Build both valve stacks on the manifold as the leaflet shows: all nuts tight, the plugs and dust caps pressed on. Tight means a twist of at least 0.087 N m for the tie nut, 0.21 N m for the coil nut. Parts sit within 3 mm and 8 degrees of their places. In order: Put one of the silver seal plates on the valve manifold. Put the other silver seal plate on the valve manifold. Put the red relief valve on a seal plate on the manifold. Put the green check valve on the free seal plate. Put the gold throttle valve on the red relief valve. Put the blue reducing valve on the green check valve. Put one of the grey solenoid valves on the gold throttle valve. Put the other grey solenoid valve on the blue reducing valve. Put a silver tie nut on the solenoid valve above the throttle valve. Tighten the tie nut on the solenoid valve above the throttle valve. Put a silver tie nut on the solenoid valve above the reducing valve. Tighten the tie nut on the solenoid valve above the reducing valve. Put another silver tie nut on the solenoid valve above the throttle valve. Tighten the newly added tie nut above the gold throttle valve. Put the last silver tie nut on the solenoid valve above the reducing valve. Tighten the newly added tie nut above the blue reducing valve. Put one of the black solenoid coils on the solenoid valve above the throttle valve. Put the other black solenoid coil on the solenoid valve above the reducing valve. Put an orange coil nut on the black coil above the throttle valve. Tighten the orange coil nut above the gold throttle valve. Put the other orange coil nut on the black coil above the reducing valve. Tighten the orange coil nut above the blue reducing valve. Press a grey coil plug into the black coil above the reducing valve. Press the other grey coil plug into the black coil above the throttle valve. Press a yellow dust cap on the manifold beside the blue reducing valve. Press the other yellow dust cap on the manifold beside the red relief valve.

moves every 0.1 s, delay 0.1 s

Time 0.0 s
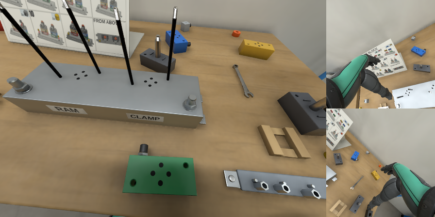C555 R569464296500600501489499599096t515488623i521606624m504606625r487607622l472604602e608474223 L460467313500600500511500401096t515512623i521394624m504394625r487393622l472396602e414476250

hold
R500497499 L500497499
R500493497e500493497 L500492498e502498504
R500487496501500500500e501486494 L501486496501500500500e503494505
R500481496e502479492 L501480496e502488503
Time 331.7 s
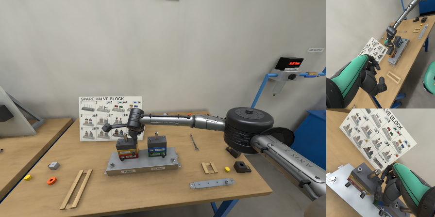C532 R465609353501600499451502587009t518530607i518563608m506543571r490540564l478539556e557549305 L411538278500600500460501408012t517472606i517433608m506456574r490460566l479461559e375559217

R499499502500454502500t500505499i501495500
R499498502500457502500t500503499i500500499r500500501
R498498501500458501500t500501500
R499499501500470501500t500501500
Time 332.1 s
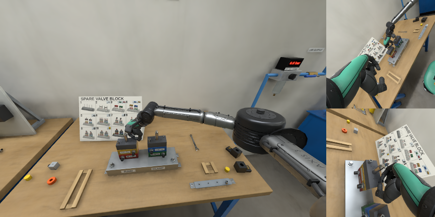C532 R464608354501600500409501542002t517535606i518560608m506543574r490540566l478539559e559551304 L411538278500600500460500408012t517472606i517433608m506456574r490460566l479461559e374559217

R499499500500490502500t500502500
R501499500500512501500t500500499i500498499
R501500499500529500500t501507496i502492496m500500498r500500498l501500498e507494500
R501500499500540500500t502514491i503486492m500500497r500500497e503499500
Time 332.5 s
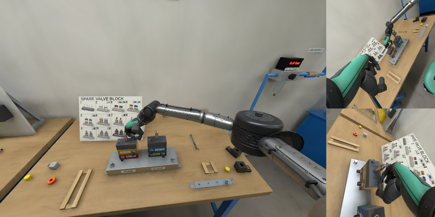C532 R465609354500600499413501550000t517536605i518559607m506543574r490540566l478539559e560551304 L411538278500600500460500408012t517472606i517433608m506456574r490460566l479461559e374559217

R500499498500544500500t503518489i504482489m500500497l501501497
R500499498500546500500m500500497r500500497
R500499498501546500500m500500497r500500497l501500498
R500499498501547499500m500500497r500500497l500500498
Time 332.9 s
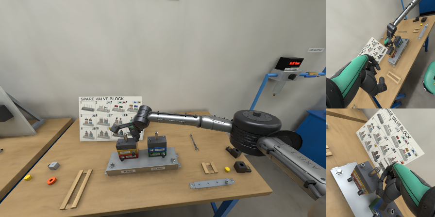C532 R465608353499600499460500592000t518538605i518558607m506543570r490540562l479540556e557552304 L411538278500600500460500408012t517472606i517433608m506456574r490460566l479461559e374559217

R499499498500547499500t502516490i504483489m500500497r500500497l500500498e464501498
R499499498500547499500t502515490m500500497l500500498
R499499499501546499500t501514491i503484490m500500497r500501497l500501498
R499499499500546499500i503486491m500500497l500501498e452500489
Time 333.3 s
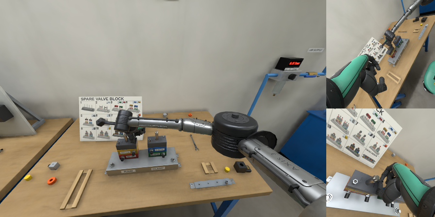C532 R465609353499600500526500597000t518537606i519558608m506543566r490540559l479540553e541553303 L411538278500600500460500408012t517472606i517433608m506456574r490460566l479461559e374559217

R499499499500547500500t501513492r500501498l500501498
R498499499500537500500t501507496i501492496l500500499e456497485
R499499500500517499500t500501500i500499500m500500501r500499501l500499501
R500499500500491499500t500499500i500501500m500500502
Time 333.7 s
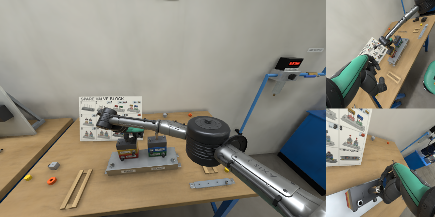C532 R465609352499600500568500573000t518537606i519558608m506543564r490541557l478540552e525552298 L411538278500600500460500408012t517472606i517433608m506456574r490460566l479461559e375559217

R501500501499466500500t501498500i500502500
R502500501499450500500t501497500e555495517
R502500501499444500500t500497501i499502500
R501500501499442501500t499493500i499506499m500500503r500500502l501500502
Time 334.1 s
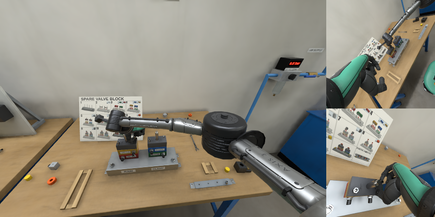C532 R465609353500600500514500599003t519534606i519560608m506543566r490540559l478540553e543551304 L411538278500600500460501408012t517472606i517433608m506456574r490460566l479461559e374559217

R500501501499442501500i499505500m500500505r500500504l501499503e548497504
R500500501499444501500t499504500i500497500m500500508r500500507l501499506
R499499501500449501500t500508498i501493498m500500505r500500505l500500504e526496500
R499500502500453501500t500501500i500499500m500500503l500500503
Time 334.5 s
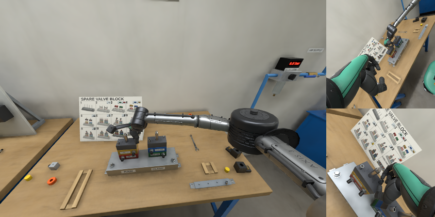C532 R465609353501600499439501579003t517534606i518561608m506543573r490540565l479539558e559550305 L411539278500600500460500408012t517472606i517433608m506456574r490460566l479461559e374559217

R499499502499456501500t500502500i500500501r500500501
R499499502499457501500t500500501i500500501l500500501
R498499501500468502500t500502500i500499500
R499500500500488502500t500503500i500500499e497502500
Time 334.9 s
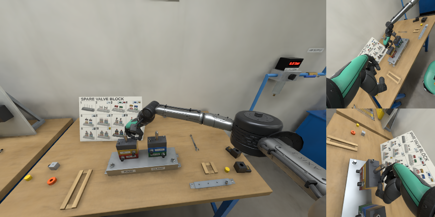C532 R464609354501600500406501533002t517535606i518561608m506543574r490540566l479539559e559553304 L411538278500600500460500408012t517472606i517433608m506456574r490460566l479461559e375559217

R501500500500510501500t501504497i501493496m500500499r500500499l500500499
R501499499500528500500t502512493i503486493m500500497r500500497l500500498e507495501
R501500498500539500500t503518488i504482489l501500497e504503500
R500500498500544500500i503482489m500500497r500500497
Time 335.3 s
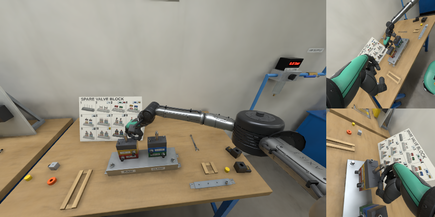C532 R465609354500600500421500561000t518537605i520559607m506543571r491540563l479539558e561552304 L411538278500600500460500408012t517472606i517433608m506456574r490460566l479461559e375559216

R500500497500546500500m500500497r500500497l501501497
R500500498500547500500m500500497
R499500498500547499500t501516490m500500497r500500497l500500498
R499499498500547499500t500515490i503483489m500500497r500500497l500500498
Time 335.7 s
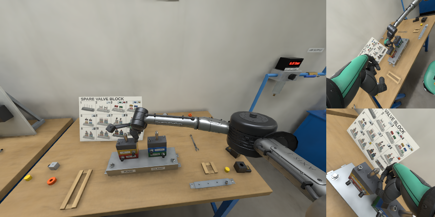C532 R465609354499600499475500597000t519538605i519558607m506543568r491540560l479540555e554553304 L411538278500600500460500408012t517472606i517433608m506456574r490460566l479461559e374559217

R499499498500547499500t500515491i503484490m500500497l500500498e459500496
R499499498501547499500t500514491i503485490m500500497r499501498l500501498
R499499499501546499500t500513492i502486491m500501498e451498490
R499499499500546500500t501512493i503487492m500501498l500501499
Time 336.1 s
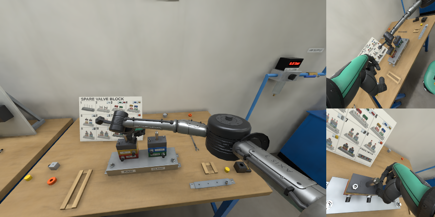C532 R465609353499600500540500592000t518537606i519558608m506543564r490540558l479540552e536553302 L411539278500600500460500408012t517472606i517433608m506456574r490460566l479461559e375559217

R498499499500539500500t500507496i501492496
R499499500t500502499i499498499m500499501
R500499500500495499500t501499500i500501500l500499501e505496503
R501500501499468500500i500502500
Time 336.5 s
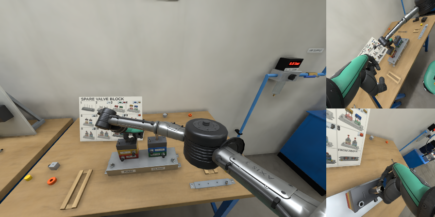C532 R465609353499600501564500576000t518536606i518558608m506543564r490541557l478541552e527553299 L411539278500600500460500408012t517472606i517433608m506456574r490460566l479461559e375559217

R502500501499450500500t501498500i500502500
R502500501499444500500t500497501i499503500r501500500e557494514
R502500501499443500500t499493500i499505500m500500503r500500502l501500502
R500500501499442501500t498492500i499505500m500500506l501499504
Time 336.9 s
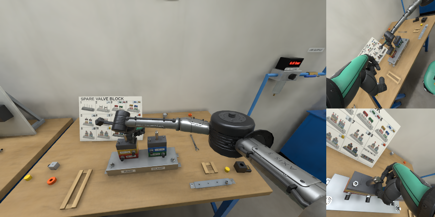C532 R465609353500600499495501600005t519533607i518562608m506543565r490541558l478540553e548551304 L411538278500600500460501408012t517472606i517433608m506456574r490460566l479461559e374559217

R500500501499444501500t499504500i501495500m500501509r500500508l501499506
R500500501500448501500t500505500i501495500e528496500
R499499502500452502500t500504500i501495500r500500505l500500503
R499498502500455502500t500502500i500500499
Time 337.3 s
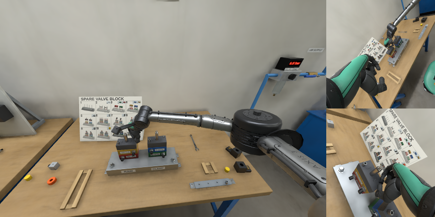C532 R465609354501600500428501569003t518534607i518560608m507544574r490540565l479539559e560550304 L411538278500600500460500408012t517472606i517433608m506456574r490460566l479461559e374559217

R499499501499457501500
R499499501500466501500
R498499501500481501500t500502500
Rt500501498i500497499
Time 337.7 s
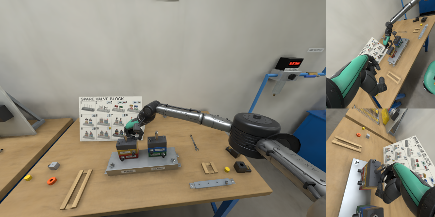C532 R464609354500600500405500530002t518535607i518560607m507544574r490540566l479539559e559553304 L411538278500600500460500408012t517472606i517433608m506456574r490460566l479461559e375559217

R500500500t501509494i502490495m500500497r500500498l500500498
Rt502516489i503484491r500500497l501500497
Rt502516490i503485491m500500497
R500500499500503500500t502512494i502488494m500500497r500500497l501501497
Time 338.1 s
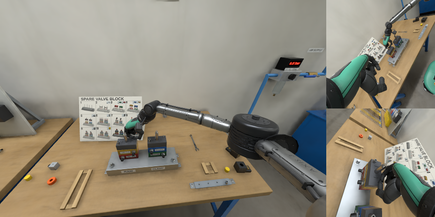C532 R464609354500600500404500528000t518537605i519558607m507544571r490540563l479539557e558554304 L411538278500600500460500408012t517472606i517433608m506456574r490460566l479461559e375559216

R500499498500506500500t501508496i501492496m500500497r500500497e504494501
R500500497500517500500t500508496m500500497l500500498
R501500497500530500500t501509495i499490495m500500497r500500497l500500498e509496500
R501500498500540500500t501512493i501489493m500500497l500500498
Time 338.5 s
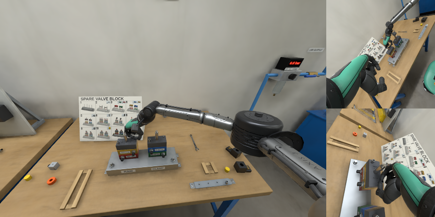C532 R464609354500600500413500550000t518537606i519558607m507544568r490540560l479540554e561552304 L411538278500600500460500408012t517472606i517433608m506456574r490460566l479461559e375559216

R501500498500544500500t502513493i503487493m500500497r500501497l500501498
R501500498501546500500t502513492i503486492m500500497l500501498
R501500498501547499500t502514492i503485491
R500500498500547499500i503486491m500501498r499501499l500501499
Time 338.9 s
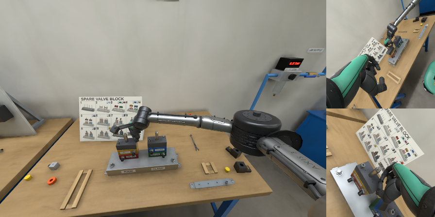C532 R465609354499600500453500589000t518537606i518558607m507544564r490541557l479541552e559551304 L411538278500600500460500408012t517472606i517433608m506456574r490460566l479461559e375559217

R500500498500547500500t501513493i503487492l500501499e464501498
R500500497501547500500t501512493r500501499
R500499498501547499500i503488493r500501499
R500499498500547499500t501511494
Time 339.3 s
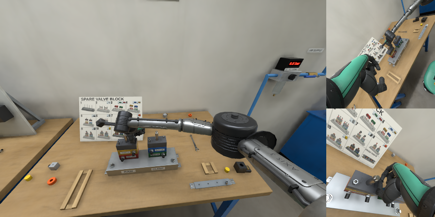C532 R465609353499600500527500596000t519537606i520558608m507545563r490542556l478542551e541553303 L411539278500600500460500408012t517472606i517433608m506456574r490460566l479461559e375559217

R499499498500547500500t500511494r500501499e447498485
R498499499501537499500t501506497i494494496
R499499500501517499500t502500500i494499500r500499500
R501499500500491500500t503499500i496502500
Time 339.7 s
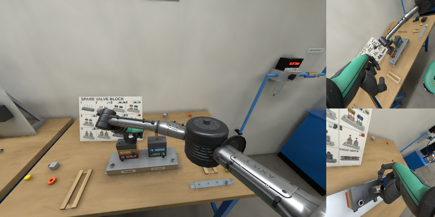C532 R465609352500600501569499573000t517537606i522558608m507545563r490543556l478542551e525553297 L411539278500600500460500408012t517472606i517433608m506456574r490460566l479461559e375559217

R502499500499466500500t502498500i500502500
R502500500499450500500t501497500i500502499e553493518
R502500501500444500500t500497502i500503500r500501500
R501501501499442500500t500493501i500506500m500499504r500500503l500499501
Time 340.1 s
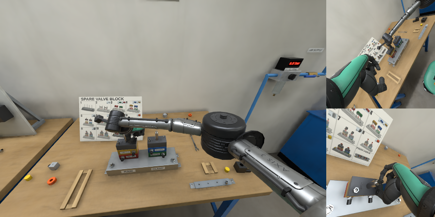C532 R465609353500600500514500599004t518534606i521561608m507545563r490542556l478542551e543551304 L411538278500600500460500408012t517472606i517433608m506456574r490460566l479461559e374559217

R500500501499442501500t500494500i498506500m500498507r500499503l501498505e548497504
R500500501499445501500t499505499i497496500m500499511r500498509l501498509
R500499502500449502500t499505499i497495500r500499508e527496500
R500500502500453502500
